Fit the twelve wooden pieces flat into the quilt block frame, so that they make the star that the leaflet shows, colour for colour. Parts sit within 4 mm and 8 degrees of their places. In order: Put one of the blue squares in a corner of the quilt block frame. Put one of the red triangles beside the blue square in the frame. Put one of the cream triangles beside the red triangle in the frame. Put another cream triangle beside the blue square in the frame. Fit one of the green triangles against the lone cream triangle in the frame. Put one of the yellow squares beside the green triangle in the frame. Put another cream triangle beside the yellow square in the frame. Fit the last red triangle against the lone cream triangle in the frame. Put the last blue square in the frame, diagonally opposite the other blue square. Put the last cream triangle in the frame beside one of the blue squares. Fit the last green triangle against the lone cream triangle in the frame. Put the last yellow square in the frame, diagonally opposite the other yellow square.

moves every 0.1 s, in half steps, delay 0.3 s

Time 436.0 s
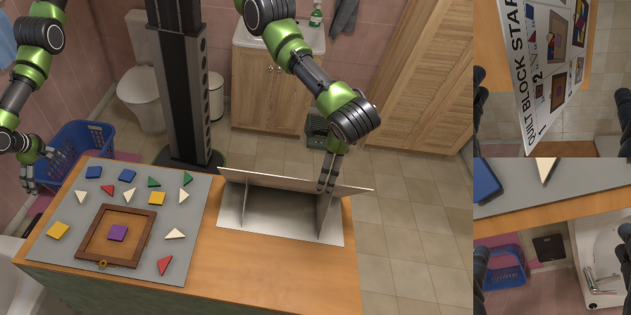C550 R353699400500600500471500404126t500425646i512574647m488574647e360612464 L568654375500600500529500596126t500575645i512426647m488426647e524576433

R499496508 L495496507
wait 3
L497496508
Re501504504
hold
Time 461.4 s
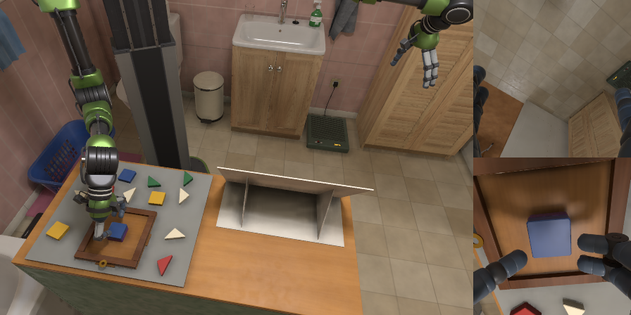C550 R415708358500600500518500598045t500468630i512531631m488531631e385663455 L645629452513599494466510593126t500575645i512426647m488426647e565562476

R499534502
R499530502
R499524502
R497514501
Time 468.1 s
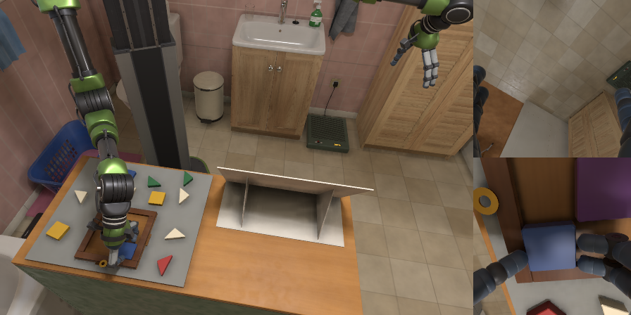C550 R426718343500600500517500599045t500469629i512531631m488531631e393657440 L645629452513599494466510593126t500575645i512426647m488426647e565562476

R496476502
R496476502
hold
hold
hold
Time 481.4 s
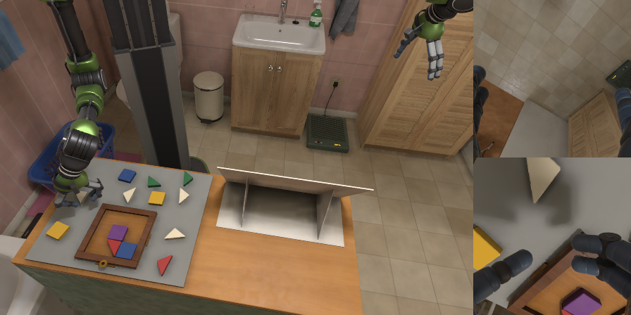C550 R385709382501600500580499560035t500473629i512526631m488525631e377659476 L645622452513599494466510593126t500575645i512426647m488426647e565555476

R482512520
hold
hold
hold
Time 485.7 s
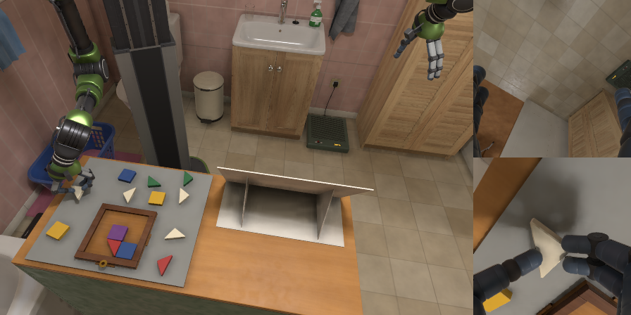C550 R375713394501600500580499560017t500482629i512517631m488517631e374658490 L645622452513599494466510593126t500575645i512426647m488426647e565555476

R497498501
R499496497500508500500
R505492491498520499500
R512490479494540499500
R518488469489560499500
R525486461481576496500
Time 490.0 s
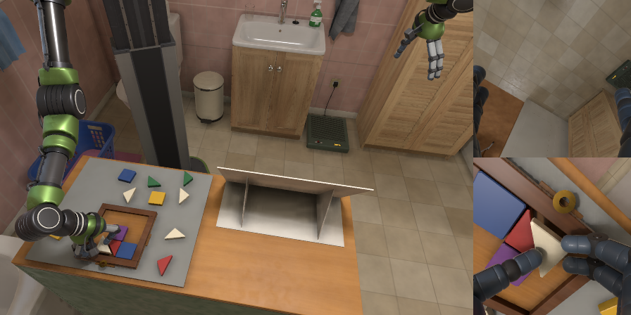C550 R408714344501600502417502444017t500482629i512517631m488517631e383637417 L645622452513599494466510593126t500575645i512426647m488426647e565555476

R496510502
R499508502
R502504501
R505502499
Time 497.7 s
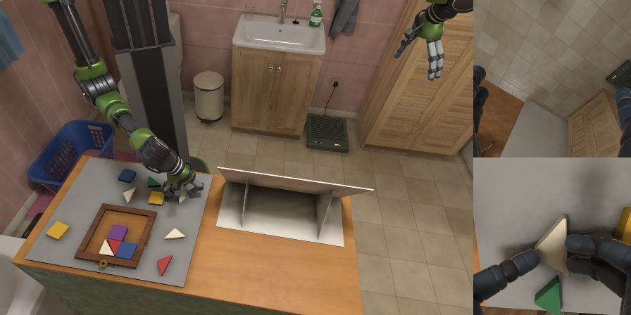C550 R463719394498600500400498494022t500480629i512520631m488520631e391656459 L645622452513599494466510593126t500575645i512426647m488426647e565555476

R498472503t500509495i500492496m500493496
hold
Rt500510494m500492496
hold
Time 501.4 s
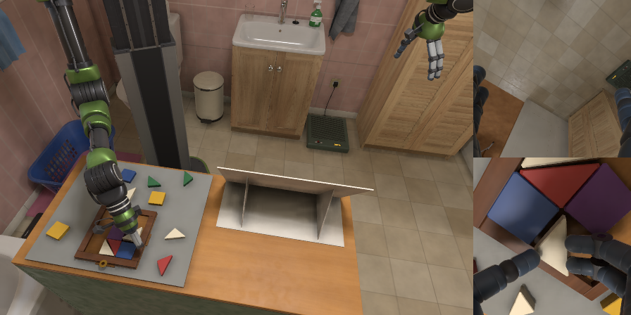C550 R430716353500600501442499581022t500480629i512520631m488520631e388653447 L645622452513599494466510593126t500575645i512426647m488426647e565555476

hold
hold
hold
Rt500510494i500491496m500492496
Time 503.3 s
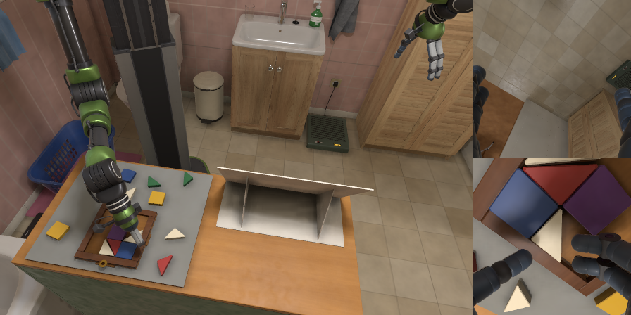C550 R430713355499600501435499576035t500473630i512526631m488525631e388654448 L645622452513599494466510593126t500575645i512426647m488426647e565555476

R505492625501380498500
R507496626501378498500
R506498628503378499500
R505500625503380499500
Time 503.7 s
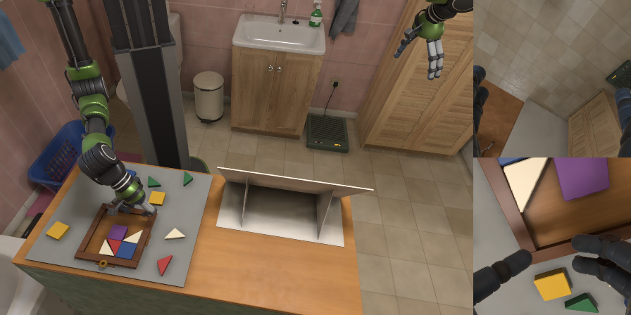C550 R430709373498600500404498529035t500473630i512526631m488526631e384656457 L645622453513599494466510593126t500575645i512426647m488426647e565555476

R504506622503384499500
R502510609504398498500
R500514592503414499500
R498518568504438500500
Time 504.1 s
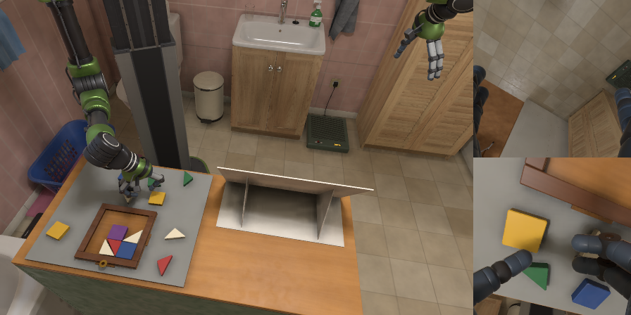C550 R431709392498600498407498464035t500473630i512526631m488526631e381658465 L645622452513599494466510593126t500575645i512426647m488426647e565555476

R498518545503458499500
R497514526503476499500
hold
hold
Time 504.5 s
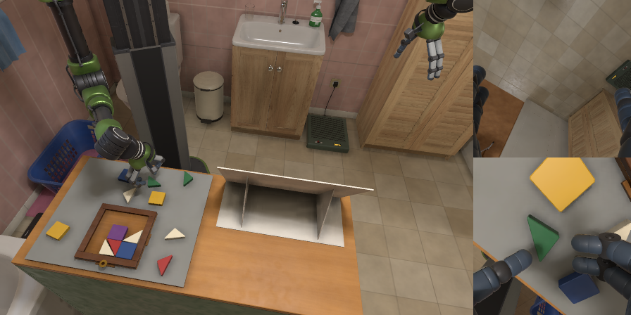C550 R432711406499600498433498426035t500473630i512526631m488526631e380658470 L645622452513599494466510593126t500575645i512426647m488426647e565555476

hold
hold
R501510498
R505522496
R506532494
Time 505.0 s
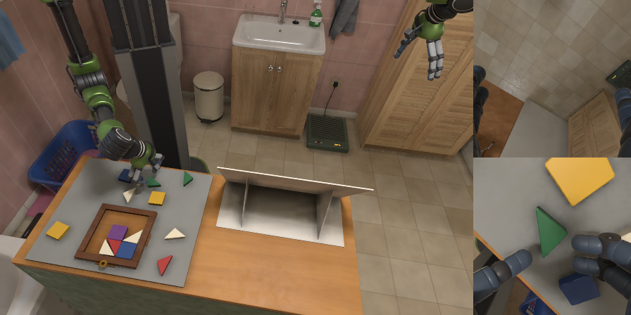C550 R432713408500600499438499421035t500473630i512526631m488526631e379658471 L645622452513599494466510593126t500575645i512426647m488426647e565555476

R502534497
R498530499
R497524501
R497516501
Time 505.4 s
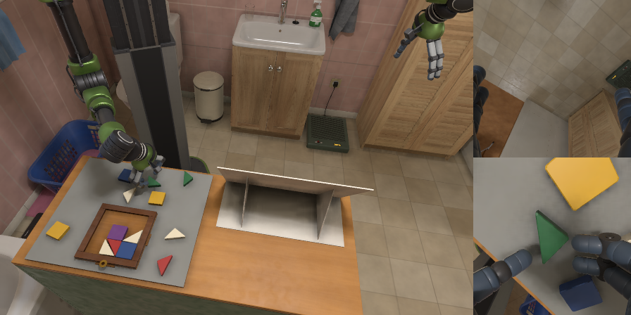C550 R432716408500600499438499421035t500473630i512526631m488526631e380658470 L645622452513599494466510593126t500575645i512426647m488426647e565555476

hold
R497504501
hold
hold
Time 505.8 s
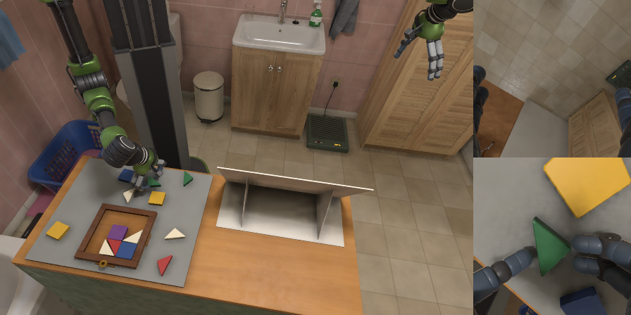C550 R433720408500600500438499421035t500473630i512526631m488526631e380658470 L645622452513599494466510593126t500575645i512426647m488426647e565555476

hold
Rt500505500i500496500m500496500
Ri500495500m500495500
Rt500505500i500495500m500495500
Rt500505500i500495500m500495500
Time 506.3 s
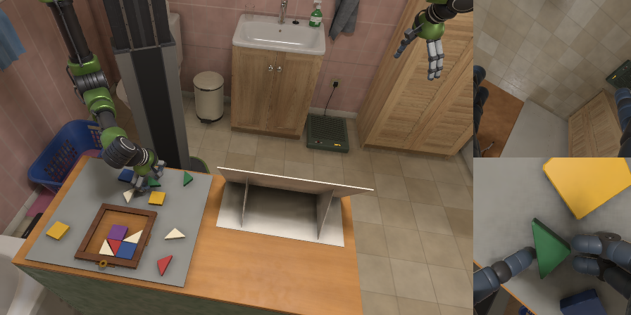C550 R433721408500600499438499421035t500473630i512526631m488526631e380658470 L645622452513599494466510593126t500575645i512426647m488426647e565555476

Rt500505500i500495500m500495500
Rt500505500i500495500m500495500
Ri500495500m500495500
Rt500503498i500498499m500498499
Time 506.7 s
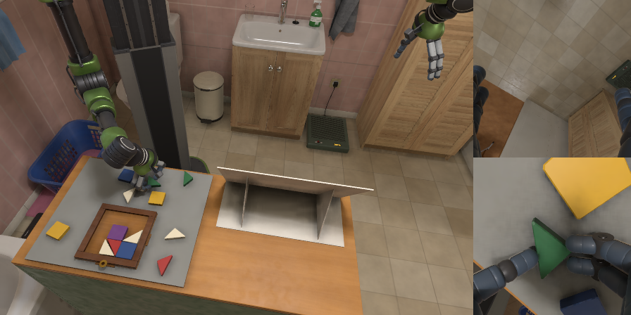C550 R433721408500600499438499421023t500479630i512520631m488520631e380658470 L645622452513599494466510593126t500575645i512426647m488426647e565555476

Rt500508494i500494496m500494496
Rt500513491i500491494m500491494
Ri500490495m500490495
R499498502t500512493i500489495
R499496502m500489495
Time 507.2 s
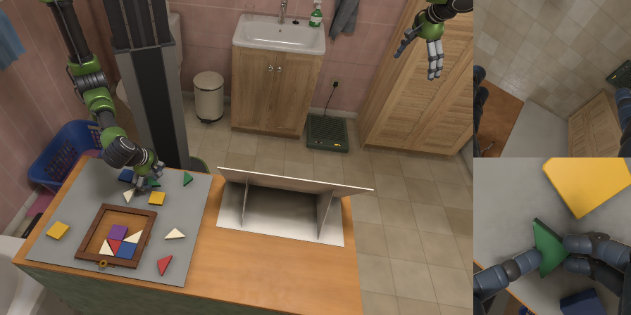C550 R433721408500600499438499421018t500483629i512518631m488518631e380658470 L645622452513599494466510593126t500575645i512426647m488426647e565555476

hold
R497494501
hold
hold
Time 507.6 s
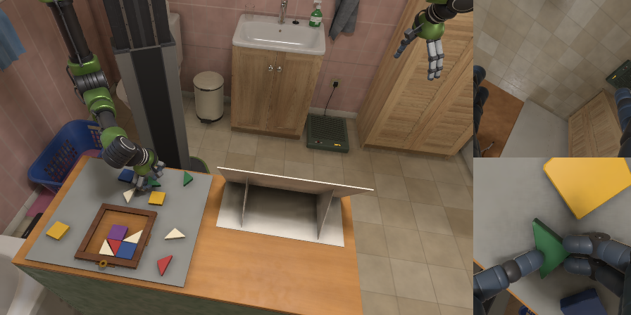C550 R433721408500600499438499421017t500483628i512518631m488518631e380658470 L645622452513599494466510593126t500575645i512426647m488426647e565555476

R497496501
hold
R497492501
R497488501
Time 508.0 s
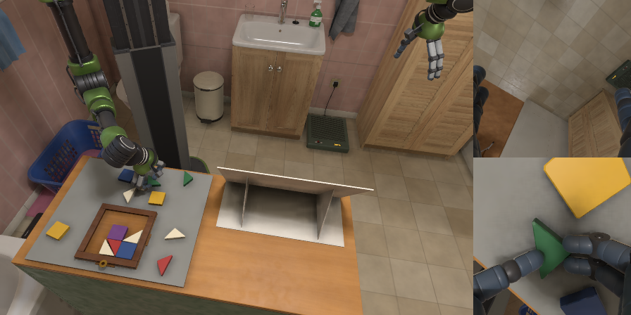C550 R433720408500600499438499421017t500483628i512518631m488518631e380658470 L645622452513599494466510593126t500575645i512426647m488426647e565555476

R497480501
R497474501
R497468501
R497468501
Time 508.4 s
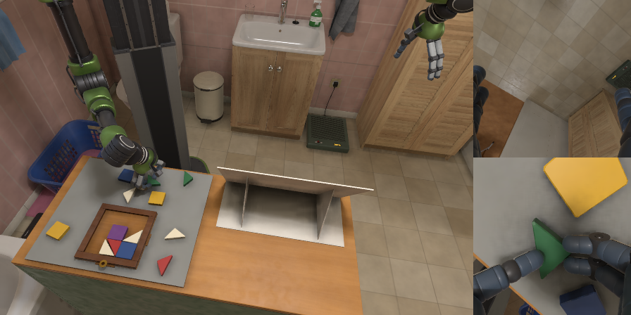C550 R433719408500600499438499421017t500483628i512518631m488518631e380658470 L645622452513599494466510593126t500575645i512426647m488426647e565555476

R496476502
hold
hold
R497498501
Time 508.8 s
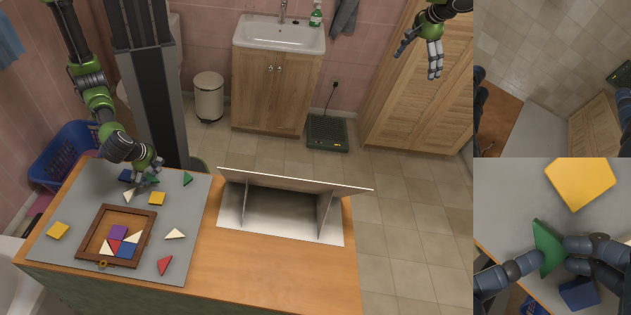C550 R433714407500600499438499421017t500483628i512518631m488518631e380658470 L645622452513599494466510593126t500575645i512426647m488426647e565555476

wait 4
R498498499
hold
hold
R497500501
hold
hold
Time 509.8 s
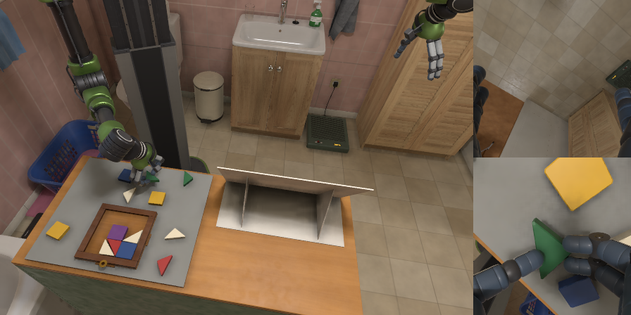C550 R433713407500600499438499421017t500483628i512518631m488518631e380658470 L645622452513599494466510593126t500575645i512426647m488426647e565555476

R497494494500510500500
R496490484500520500500
R490486465500540500500
R489488447500560500500
R486488432500578500500
R486490423499588497500
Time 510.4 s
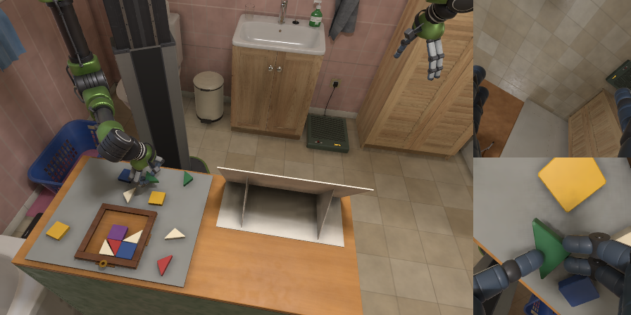C550 R432712406499600499433499425017t500483628i512518631m488518631e380658470 L645622452513599494466510593126t500575645i512426647m488426647e565555476

R484490419499594497500
R483492417499596497500
R481494416498596499500
R482496414498596499500
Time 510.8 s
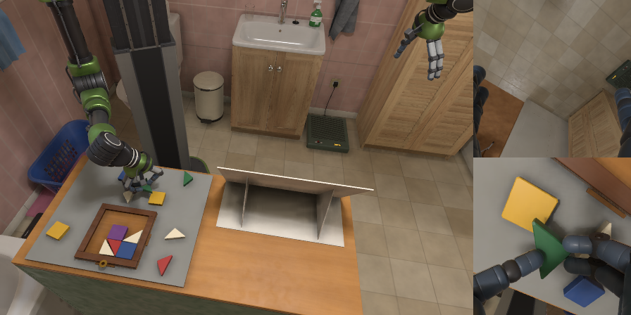C550 R431711395499600500409500459017t500483628i512518631m488518631e381658467 L645622452513599494466510593126t500575645i512426647m488426647e565555476

R483498412498596499500
R485498413497596498500
R485502413496596500500
R486504416496592500500
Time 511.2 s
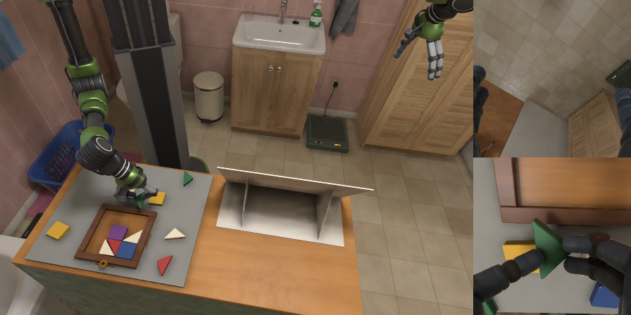C550 R428710381500600501401500511017t500483628i512518631m488518631e381658465 L645622452513599494466510593126t500575645i512426647m488426647e565555476

R489508427496582500500
R492510438496570500500
R494514458497550501500
R494516474497534501500
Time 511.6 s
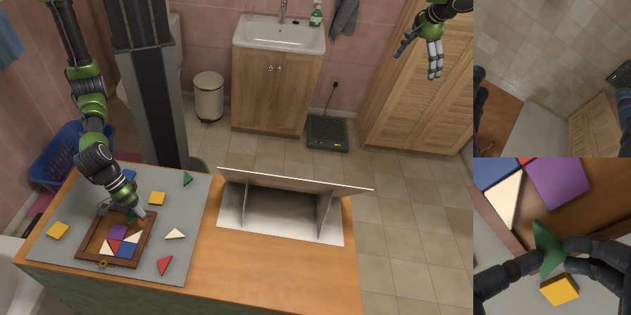C550 R426710367500600500420500559017t500483628i512518631m488518631e382657460 L645622452513599494466510593126t500575645i512426647m488426647e565555476

R495512488
hold
hold
hold
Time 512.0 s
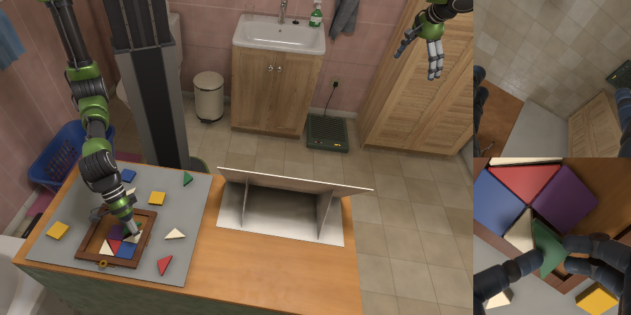C550 R426713360500600499439501579017t500483628i512518631m488518631e384656456 L645622452513599494466510593126t500575645i512426647m488426647e565555476

hold
R501504503497502498500
R502510504494502499500
R502514504
R498514503
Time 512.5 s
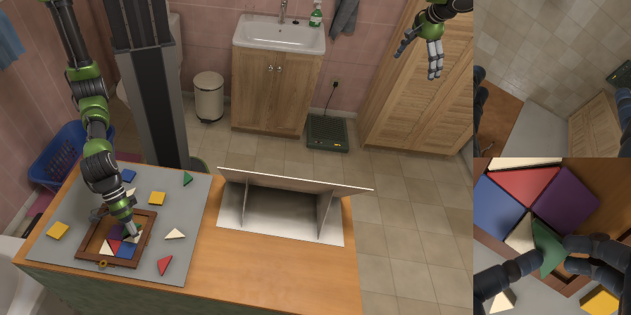C550 R426713360500600498441501581017t500483628i512518631m488518631e384656456 L645622452513599494466510593126t500575645i512426647m488426647e565555476

R496512502t500511494i500489493
R496510500
R494506494
R493502489
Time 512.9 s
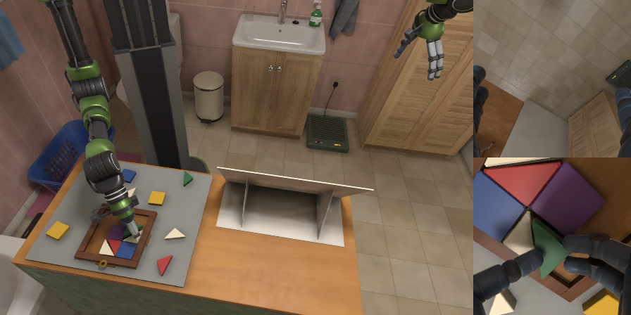C550 R426716360500600496441503581017t500483628i512518631m488518631e384656457 L645622452513599494466510593126t500575645i512426647m488426647e565555476

R493500489
hold
hold
R497498501
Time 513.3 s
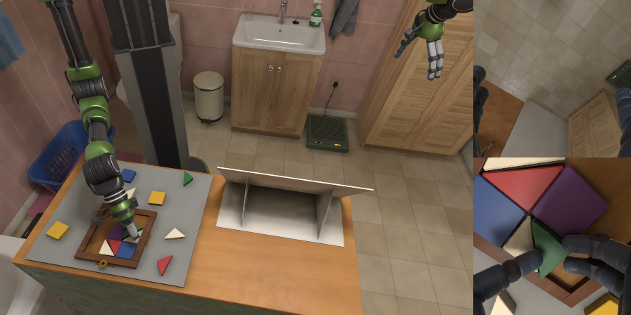C550 R426717359500600496441504581017t500483628i512517631m488517631e384656457 L645622452513599494466510593126t500575645i512426647m488426647e565555476

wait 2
Rt500506497i500494497m500495497
Rt500500499i500499500m500499500
Rt500498500i500502500m500502500
Rt500497500i500503500m500503500
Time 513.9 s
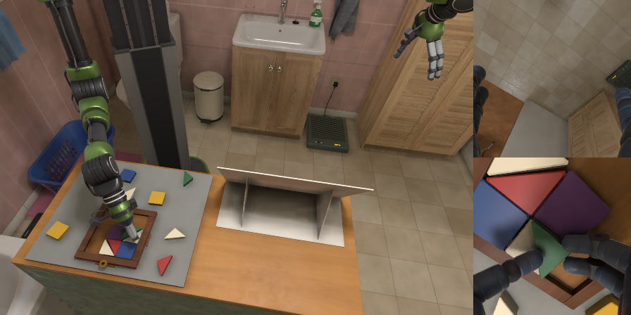C550 R425717358500600496441504581017t500483628i512517631m488517631e384656456 L645622452513599494466510593126t500575645i512426647m488426647e565555476

Rt500496500i500505500m500505500
Rt500489501i500511500m500511500
Rt500488501i500511500m500511500
R497498501m500509500
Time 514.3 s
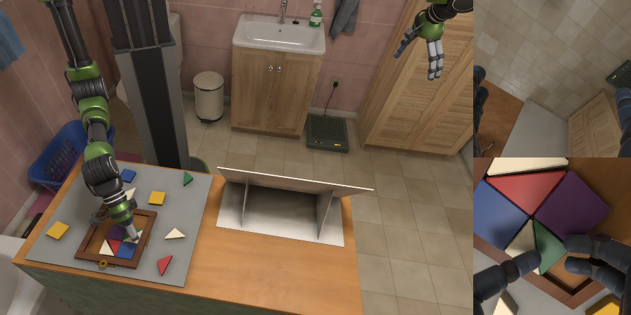C550 R425717358500600496441504581021t500481628i512519631m488519631e384656456 L645622452513599494466510593126t500575645i512426647m488426647e565555476

hold
hold
R497492501
R497480501
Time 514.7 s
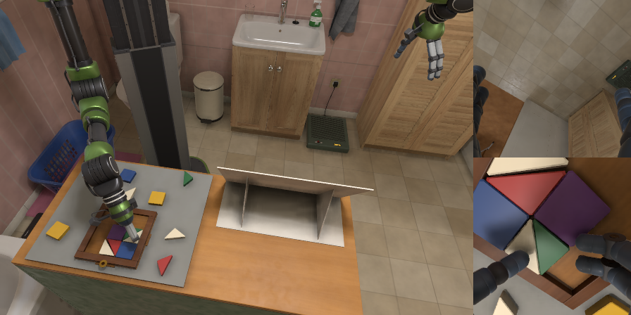C550 R425717358500600496441503581043t500470629i512530631m488530631e384656456 L645622452513599494466510593126t500575645i512426647m488426647e565555476

R504468516501490498500
R514460545503470499500
R530462577503448499500
R542472600503430502500
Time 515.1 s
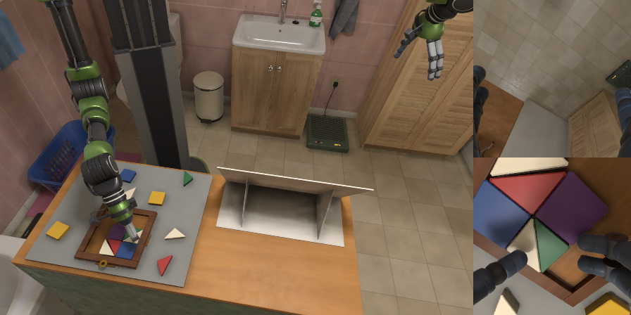C550 R425715358500600496441504581045t500469629i512531631m488531631e384656456 L645622452513599494466510593126t500575645i512426647m488426647e565555476

R549482611503420502500
R549492616503416502500
R543500610504420500500
R536508599504430500500
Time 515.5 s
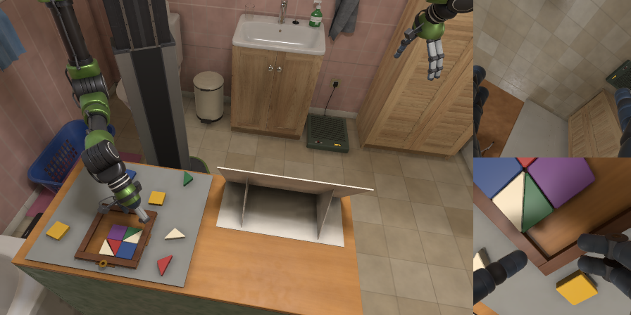C550 R430710370501600497421502562045t500469629i512531631m488531631e383657461 L645622452513599494466510593126t500575645i512426647m488426647e565555476

R525516577504446500500
R516520553503464499500
R508518530503480499500
hold
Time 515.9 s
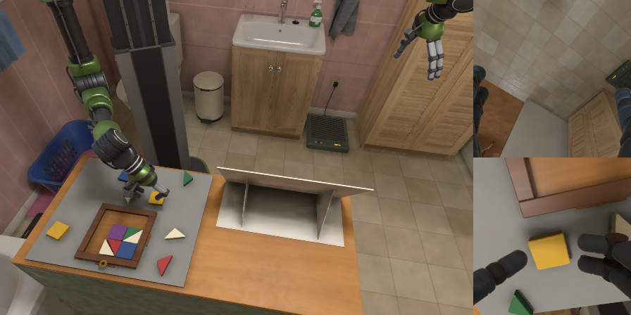C550 R437710387500600499403500524045t500469629i512531631m488531631e381658468 L645622452513599494466510593126t500575645i512426647m488426647e565555476

hold
hold
hold
R501512498
